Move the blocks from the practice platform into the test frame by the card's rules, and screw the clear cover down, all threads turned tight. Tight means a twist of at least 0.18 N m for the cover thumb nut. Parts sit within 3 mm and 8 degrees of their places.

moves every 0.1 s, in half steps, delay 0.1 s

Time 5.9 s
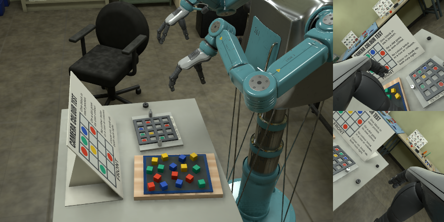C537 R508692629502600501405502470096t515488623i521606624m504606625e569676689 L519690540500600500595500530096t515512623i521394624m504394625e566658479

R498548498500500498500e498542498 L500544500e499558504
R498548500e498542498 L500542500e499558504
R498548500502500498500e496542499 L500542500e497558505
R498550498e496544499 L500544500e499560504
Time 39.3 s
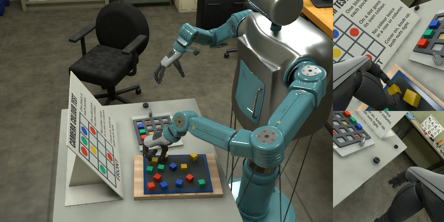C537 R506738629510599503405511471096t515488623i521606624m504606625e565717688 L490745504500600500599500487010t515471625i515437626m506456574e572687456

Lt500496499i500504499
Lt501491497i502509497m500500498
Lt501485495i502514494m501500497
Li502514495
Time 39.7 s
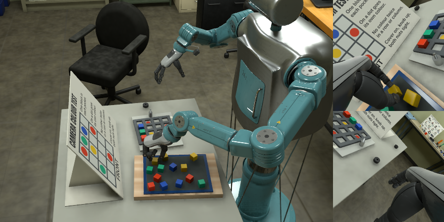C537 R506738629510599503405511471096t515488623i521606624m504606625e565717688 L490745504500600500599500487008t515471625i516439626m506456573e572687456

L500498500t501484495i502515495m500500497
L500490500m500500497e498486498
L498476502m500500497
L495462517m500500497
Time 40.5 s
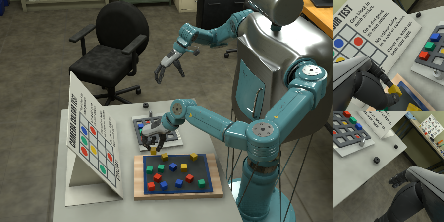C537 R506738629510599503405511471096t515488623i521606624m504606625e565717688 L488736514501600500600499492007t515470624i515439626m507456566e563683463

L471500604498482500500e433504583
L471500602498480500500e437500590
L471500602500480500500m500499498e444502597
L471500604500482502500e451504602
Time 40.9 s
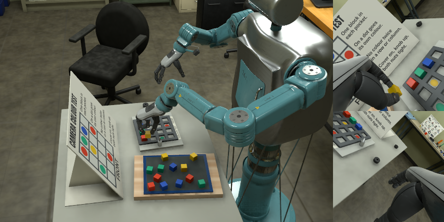C537 R506738629510599503405511471096t515488623i521606624m504606625e565716688 L481736536501600500600499506007t515470624i515439626m507456564e550684482

L471500604500482502500e458502609
L472502598500482502500
L475506590500486500500
L481520568500490500500
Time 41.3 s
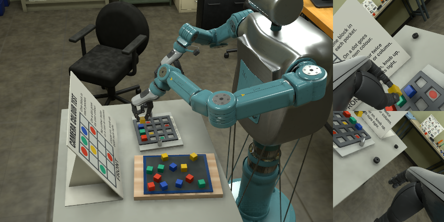C537 R506738629510599503405511471096t515488623i521606624m504606625e565716688 L476736557501600500598499519008t515470624i515439626m507455562e543684505

L487530545
L494528521
L499522506
L500512500
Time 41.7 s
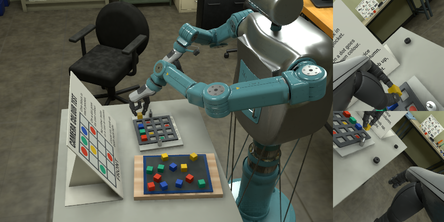C537 R506738629510599503405511471096t515488623i521606624m504606625e565716688 L473741566501600500598499522008t515470624i515439626m507455562e542687513

hold
hold
hold
L498508500
L498516500
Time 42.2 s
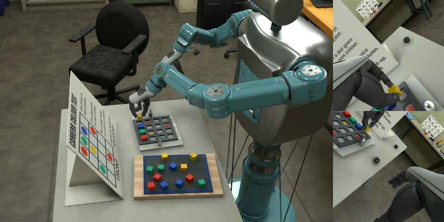C537 R506738629510599503405511471096t515488623i521606624m504606625e565716688 L473742565501600500598499522008t515470624i515439626m507455562e543688513

L498520500
L500520500
L500518500
L500514500
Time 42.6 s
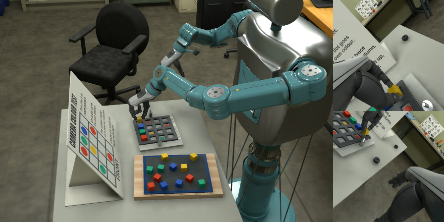C537 R506738629510599503405511471096t515488623i521606624m504606625e565716688 L473747565501600500598499522008t515470624i515439626m507455562e543690514

L500508500
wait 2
Lt501489497i502512496
Lt500496499i500504499
Lt500501500i500499500
Lt500501500i500499500
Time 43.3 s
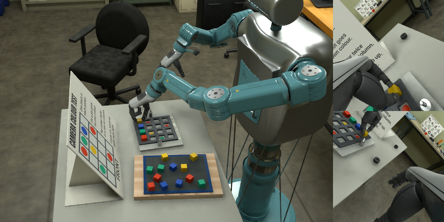C537 R506738629510599503405511471096t515488623i521606624m504606625e565716688 L473748565501600500598499522009t515471624i515438626m507455562e543691514

Lt500502500i500498500
Lt500502500i500498500
Lt500503500i499497500
Li500496500m500500502
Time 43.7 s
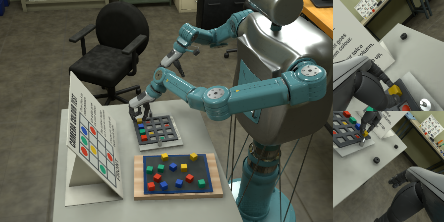C537 R506738629510599503405511471096t515488623i521606624m504606625e565716688 L473748565501600500598499522013t515473624i515436626m507455562e543691514

Lt501500500m500503504
Lt500499500i500499500m500501505
Lt500499500m500501508
hold
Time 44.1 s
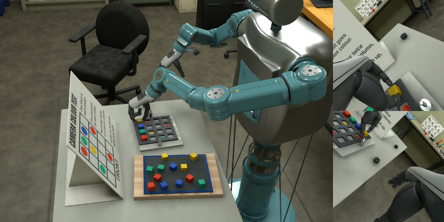C537 R506738629510599503405511471096t515488623i521606624m504606625e565716688 L473748565501600500598499522014t515474624i515433626m507457568e543691514

Lm499500505
hold
L500498500m500500502
L500496500
L500492500
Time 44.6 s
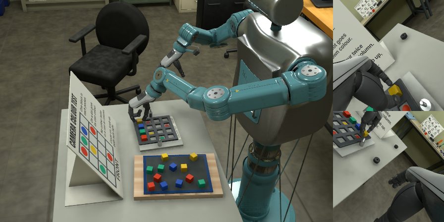C537 R506738629510599503405511471096t515488623i521606624m504606625e565716688 L473748565501600500598499522014t515474624i515433626m506457574e543690514

L500486500
L500476498e495482495
L503458493500498500500e494472487
L509446482500496500500
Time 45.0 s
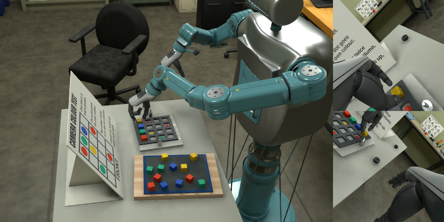C537 R506738629510599503405511471096t515488623i521606624m504606625e565716688 L473744565500600500598500522014t515474624i515433626m507457574e542687512

L526456453500490500500
L542474426500482500500
L547488411500476500500
L551496406500472498500e520498417
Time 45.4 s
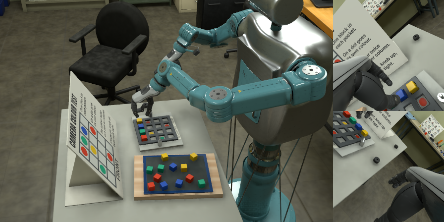C537 R506738629510599503405511470096t515488623i521606624m504606625e565716688 L479736554500600500595500531013t515474624i515433626m507457574e544685498

L551502406500472498500e523498423
L551502406498472498500e530502426
L553502406498472498500e534504429
L551500406500472498500e537504431
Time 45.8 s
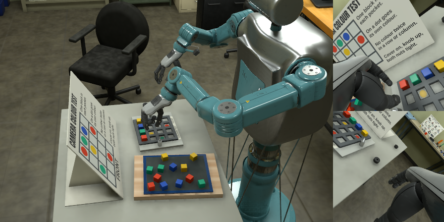C537 R506738629510599503405511471096t515488623i521606624m504606625e565716688 L490735534500600500587500550013t515474624i515433626m507457574e550685481

L551502406500472498500e541504432
L551502408500472498500e544502436
L550502412500474498500e547500441
L545502419500476498500e546500447
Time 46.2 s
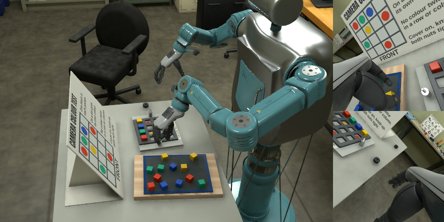C537 R506738629510599503405511471096t515488623i521606624m504606625e565717688 L501735515500600500575500566013t515474624i515433626m507457574e560686467

L537500433498482498500e541498456
L528500449498490500500e535498466
L518500464500494500500
L512500478
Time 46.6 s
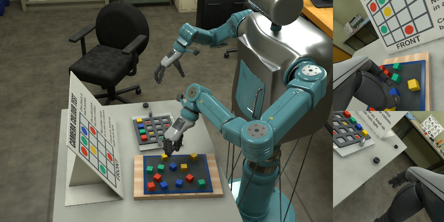C537 R506738629510599503405511471096t515488623i521606624m504606625e565717688 L508735501499600500567501574013t515474624i515433626m507457574e568686459

L506500489
hold
hold
hold
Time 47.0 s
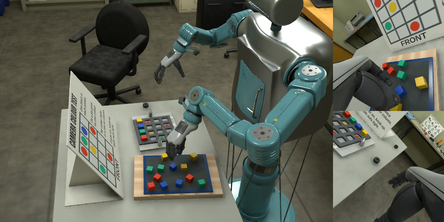C537 R506738629510599503405511471096t515488623i521606624m504606625e565717688 L509735499500600500567500574013t515474624i515433626m507457574e569686458

L493514493t500502500i500498499
L487526486500502500500
L489534486i500498500
L494534491
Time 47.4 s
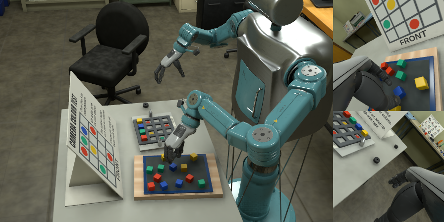C537 R506738629510599503405511471096t515488623i521606624m504606625e565717688 L507740497500600500567500574016t515475624i515431625m507457574e570687458

L497530496
L500522500
L500512500
hold
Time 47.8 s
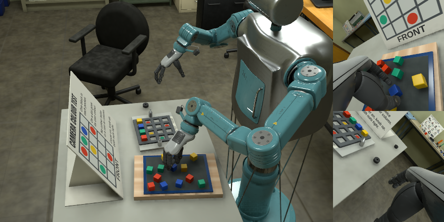C537 R506738629510599503405511471096t515488623i521606624m504606625e565717688 L507745497500600500568500574017t515475624i515431626m507457574e570690458

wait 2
Lt500494500i500506500
hold
Lt500495500i500506500
Lt500496500i500506500
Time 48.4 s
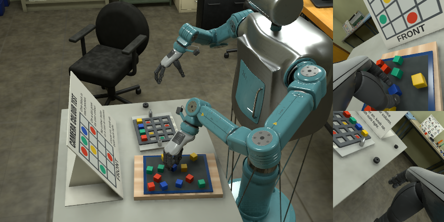C537 R506738629510599503405511471096t515488623i521606624m504606625e565717688 L507745497500600500568500574009t515471624i515436626m507457574e570690458

Lt500500499i500502500
Lt500494498i501507498m500500499
Lt501489497i502511496m500500497
Lt501485496i502514495
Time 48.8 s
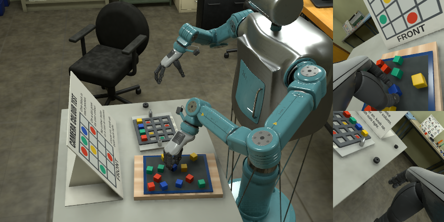C537 R506738629510599503405511471096t515488623i521606624m504606625e565717688 L507745497500600500568500574008t515470624i515438626m507457574e570690458

L500494500m500500497
L500484500t501485496m500500497
L495470509500502500500t502485496m500500497
L490456524500506500500m500500497e479476510
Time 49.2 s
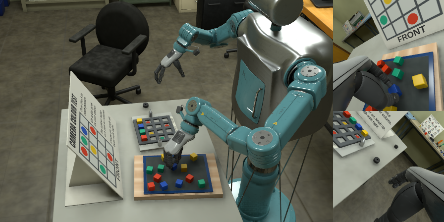C537 R506738629510599503405511471096t515488623i521606624m504606625e565717688 L507743497500600500568500574007t515469624i515439625m507457570e570689458

L480458548500516500500e469476520
L471476568500528498500m500500497e461486533
L465492581500534500500e458496540
L464498585500536500500m500500497e459498544
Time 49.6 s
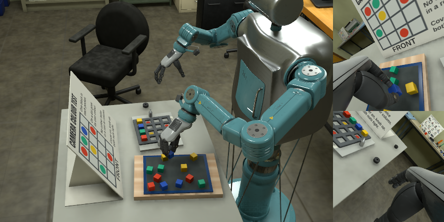C537 R506738629510599503405511471096t515488623i521606624m504606625e565717688 L502736508501600500578500563007t515469624i515439625m507456566e562685464

L464498585500538500500e463498543
L464498587500538500500e465498545
L464502585500538502500m500499498e467500546
L464504583500536502500e469500546
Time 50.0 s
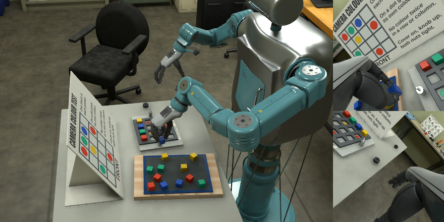C537 R506738629510599503405511471096t515488623i521606624m504606625e565716688 L495736526501600499592500540007t515469624i515439625m507456564e554685475

L468512573502530502500
L477524555502518500500
L487530533
L495526515500502502500
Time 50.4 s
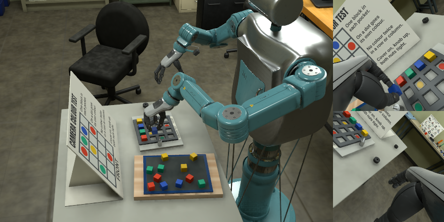C537 R506738629510599503405511471096t515488623i521606624m504606625e564717688 L488739540501600500597499522007t515469624i515439625m507455563e550687483

L499518504
hold
L500502498
hold
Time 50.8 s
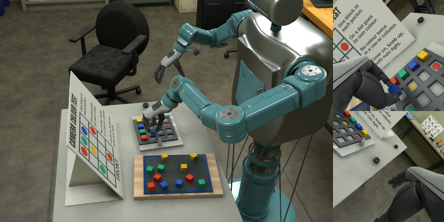C537 R506738629510599503405511471096t515488623i521606624m504606625e564717688 L488742541500600500598500522007t515469624i515439625m507455563e550688483

hold
L500508500
L500516500500498500500
L500520500
L500520498
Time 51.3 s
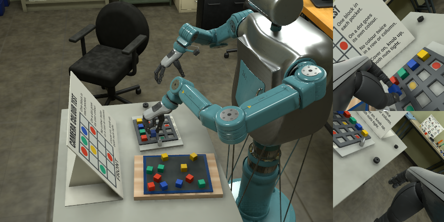C537 R506738629510599503405511471096t515488623i521606624m504606625e564717688 L488745541500600500597500523007t515469624i515439625m507455563e550690484

L500518500
L500514500
L500508500
hold
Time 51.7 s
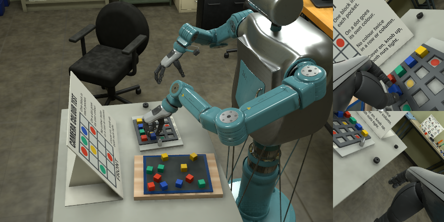C537 R506738629510599503405511471096t515488623i521606624m504606625e564717688 L488748541500600500597500523007t515469624i515439625m507455563e551692484

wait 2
Lt501493498i501507498
Lt499500500i500501500
Lt500501500i500499500
Lt500501500i500499500
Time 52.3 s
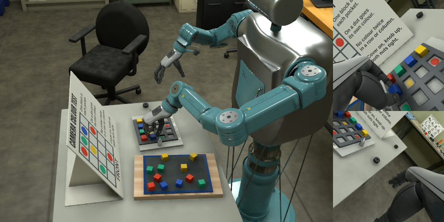C537 R506738629510599503405511471096t515488623i521606624m504606625e564717688 L488748541500600500597500523009t515471624i515437626m507455563e551692484

Lt500502500i500498500
Lt500503500i500498500
Li500498500
Lt501501500i500498500
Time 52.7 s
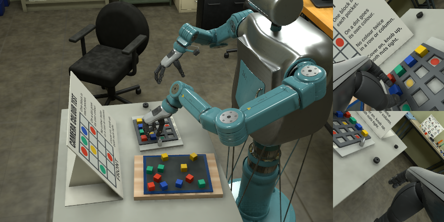C537 R506738629510599503405511471096t515488623i521606624m504606625e564717688 L488748541500600500597500523013t515473624i515436626m507455563e551692484

Li500498500
Li500497500
hold
hold
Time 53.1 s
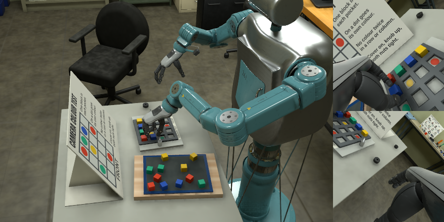C537 R506738629510599503405511471096t515488623i521606624m504606625e564717688 L488748541500600500597500523013t516474624i515435625m507455563e551692484

hold
L500500500i499497500
L500498500
L500496500
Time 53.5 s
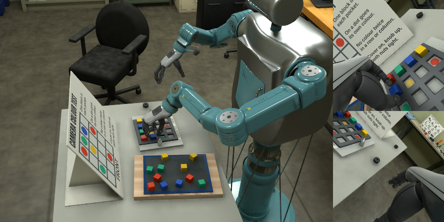C537 R506738629510599503405511471096t515488623i521606624m504606625e564717688 L488748541500600500597500523014t516474624i515434625m507455563e551692484

L500490500
L500480500
L503464495i500501500m500501504e497476492
L507448484500498500500m500502507e499466484
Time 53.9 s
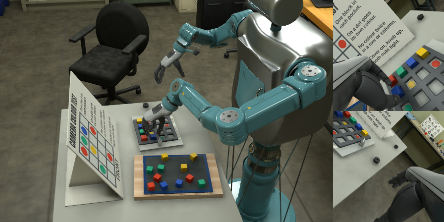C537 R506738629510599503405511471096t515488623i521606624m504606625e564717688 L488743541500600500597500523014t516474624i515432625m507456563e550689483

L518448462500494500500t499500500m499501509e512470463
L533466431500490500500m499500504e530482440
L541486410500486498500m500500502e546490425
L542494405500486498500m500500502e552494428
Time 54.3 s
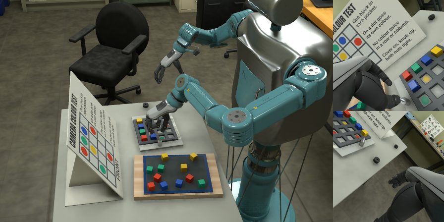C537 R506738629510599503405511471096t515488623i521606624m504606625e565717688 L494736528500600500596501529014t515474624i515433625m506457571e556685472

L539498418500488498500e550496438
L531500434500490500500m500500502e544496452
L522502450500492500500m500499502
L515500467
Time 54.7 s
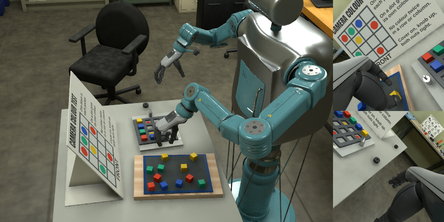C537 R506738629510599503405511471096t515488623i521606624m504606625e565716688 L501735513499600500593501536013t515474624i515433625m506457573e566684461

L509500482
hold
hold
hold
L491514495t500502500i500498500
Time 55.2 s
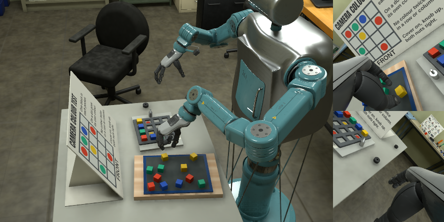C537 R506738629510599503405511471096t515488623i521606624m504606625e565716688 L502735511500600500593500537014t515474624i515433625m506457574e567684459

L484526493
L484534493500498498500
L491534495
L498530498
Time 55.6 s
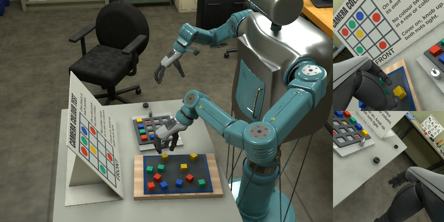C537 R506738629510599503405511471096t515488623i521606624m504606625e565716688 L500741509501600500593500538017t515475624i515431625m506457574e567687460

L500524500
hold
L500504500
hold
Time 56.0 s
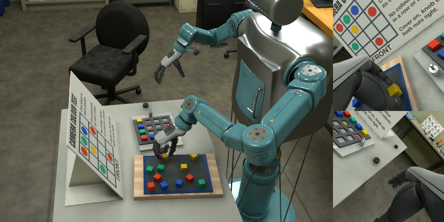C537 R506738629510599503405511471096t515488623i521606624m504606625e565716688 L500745509501600500593500538017t515475624i515431625m506457574e567689461

hold
L500500500t500494500i500504500
hold
Lt500494500i500504500
Lt500495500i500504500
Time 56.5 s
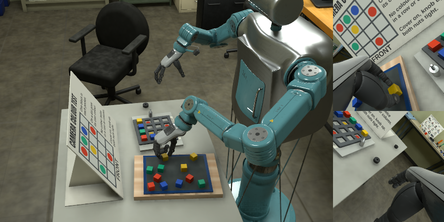C537 R506738629510599503405511471096t515488623i521606624m504606625e565716688 L500745509501600500593500538009t515470624i515434625m506457574e567689461

Lt500495500i500504500
Lt500498499i500502499
Lt501493498i501507498m500500499
Lt501488496i502512496m500500497
L500494500t501486495i502513496
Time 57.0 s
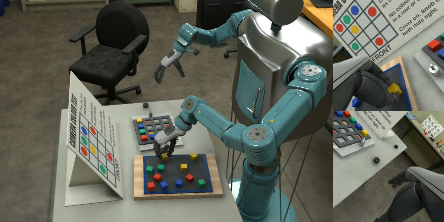C537 R506738629510599503405511471096t515488623i521606624m504606625e565716688 L500745509501600500593500538007t515468624i515436625m506457573e567689461

L500484500i502513496m500500497
L497470509m500500497
L492456526500502500500m500500497e480476512
L483458552500506500500t502487496m500500497e462476529
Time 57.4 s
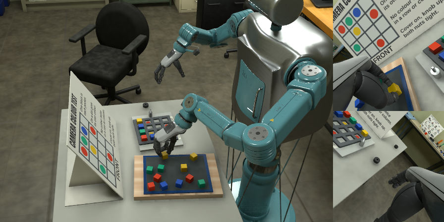C537 R506738628510599503405511471096t515488623i521606624m504606625e565716688 L499741511501600500593500537006t515467624i515436625m507456569e565686461

L472476582500510500500e448490552
L466492599500512500500m500500497e441498569
L465496603500514500500
L467500601500514502500m500500497
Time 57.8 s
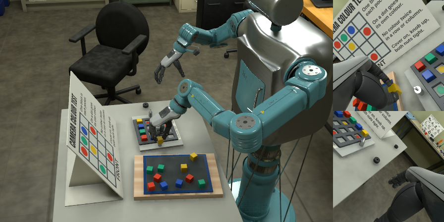C537 R506738629510599503405511471096t515488623i521606624m504606625e564717688 L493736528501600500595500531006t515467624i515436625m507456566e554684475

L468504597500512502500
L474512582500510502500
L482524560m500499499
L490530534502504500500
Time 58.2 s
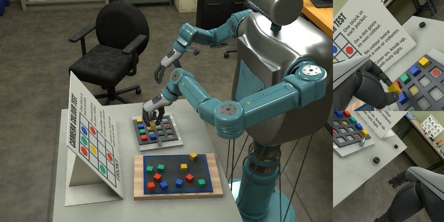C537 R506738629510599503405511471096t515488623i521606624m504606625e564717688 L487737547500600499597500523006t515467624i515436625m507456564e547687489

L495526515e496508515
L498518502
hold
hold
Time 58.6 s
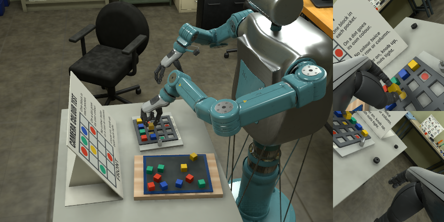C537 R506738629510599503405511471096t515488623i521606624m504606625e565717688 L486742550500600500598500521006t515467624i515436625m507455563e547688491

hold
L502508500
L502516500500498500500
L502522500
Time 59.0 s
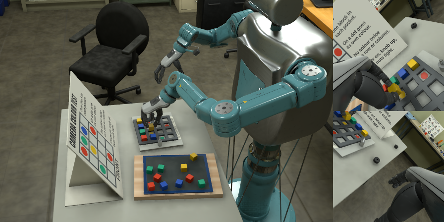C537 R506738629510599503405511471096t515488623i521606624m504606625e565717688 L486744550500600500598500522006t515467624i515436625m507455563e547689491

L500524500
L500520500
L500514500
L500508500
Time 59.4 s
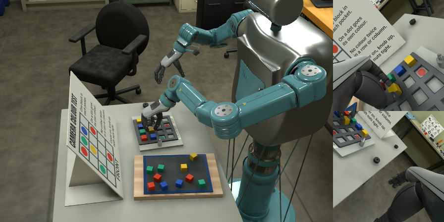C537 R506738629510599503405511471096t515488623i521606624m504606625e565717688 L486748550500600500597500522006t515467624i515436625m507455563e547692492

hold
hold
hold
Lt500494498i501507498
Lt500501500i500501500
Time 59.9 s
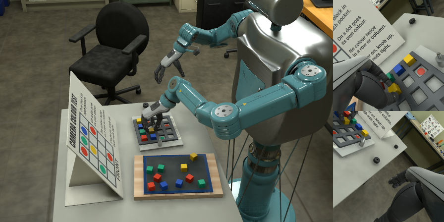C537 R506738629510599503405511471096t515488623i521606624m504606625e565717688 L486749550500600500597500522006t515467624i515436625m507455563e548692492

Li500499500
Lt500501500i500498500
Lt500501500i500498500
Lt500502500i500497500
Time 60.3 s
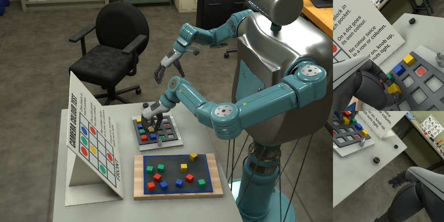C537 R506738629510599503405511471096t515488623i521606624m504606625e565717688 L487748550500600500597500522010t515470624i515435625m507455563e548692492

Lt500502500i500497500
Li500496500
hold
hold
